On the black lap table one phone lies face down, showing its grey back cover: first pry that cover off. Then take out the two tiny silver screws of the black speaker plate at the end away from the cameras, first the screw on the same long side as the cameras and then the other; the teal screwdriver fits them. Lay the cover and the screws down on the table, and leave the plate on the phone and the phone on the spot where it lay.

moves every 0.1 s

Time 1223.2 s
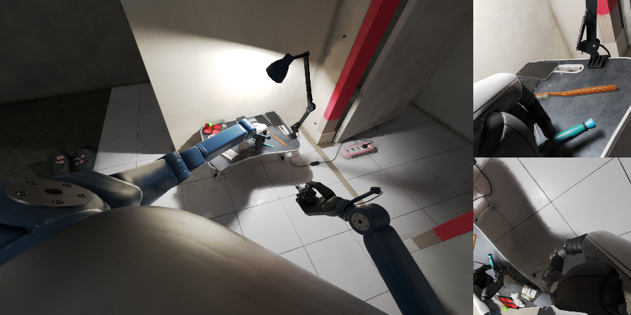C549 R569661364443497582498600503000t546611635i541656673m507557591r486554583l469553578e629647206 L541711461519598504469510405000t525449654i526420657m509436589r486439580l468440572e447631349

L502504502499484499500
L501504502499486500500
L501504501500490500500
L501503500500494500500
L500502500500497501500
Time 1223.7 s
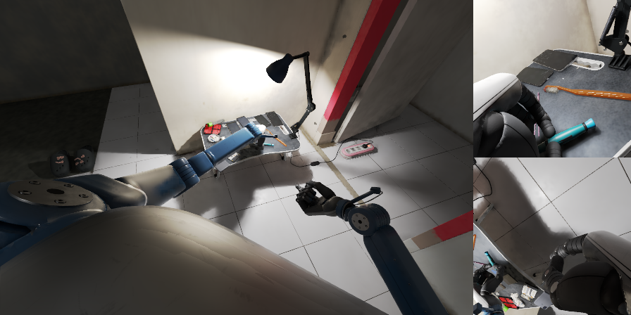C549 R569661364443497582498600503000t546611635i541656673m507557591r486554583l469553578e629647206 L541713463520598507491509401000t525449654i526420657m509436589r486439580l468440572e454635346

L500502500
hold
L500501499
hold
L500500499
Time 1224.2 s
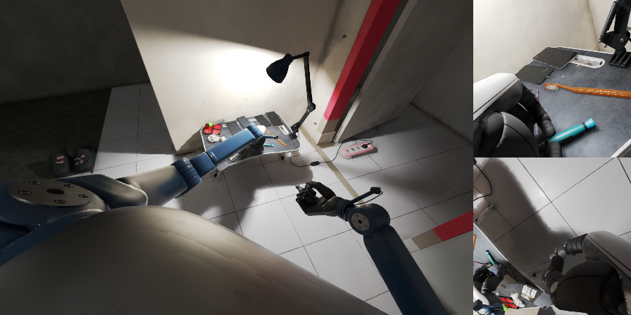C549 R569661364443497582498600503000t546611635i541656673m507557591r486554583l469553578e629647206 L541715463519598507491508401000t525449654i526420657m509436589r486439580l468440572e455635345

hold
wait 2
L500499500
hold
L500500500
hold
